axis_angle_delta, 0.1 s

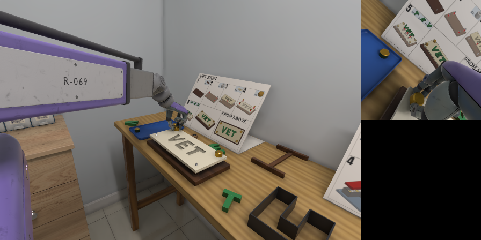R 652 374 66, 0 0 -100, 100 -3 0, 16, tips 15 31 122, 25 62 123, 6 63 123, -8 29 71, -16 30 62. Base. Camera 186 -230 391, 59 73 -36, 78 -62 2

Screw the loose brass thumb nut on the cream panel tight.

position: 0.0 0.0 0.0; rotation: -0.02 0.02 -1.00 21.5; gripper: 0.2; thumb: 0.3 2.7 -1.2; index: -0.3 -1.2 -0.4; middle: -0.1 -1.3 -0.6; ring: 0.0 -0.1 -0.4; little: 0.1 0.0 -0.3
base: 0.0 0.0 0.0
